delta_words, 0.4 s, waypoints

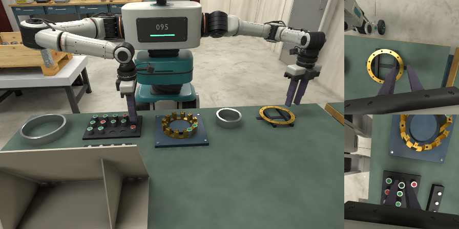R -167 489 743, 0 100 0, 5 0 -100, 21. L 505 477 812, 0 100 0, 95 0 30, 34. Base. Camera 1405, -1 55 84, 100 2 0

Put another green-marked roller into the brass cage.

R right 49 up 38 near 25 tipaway 0 close 21 L right 0 B500500500
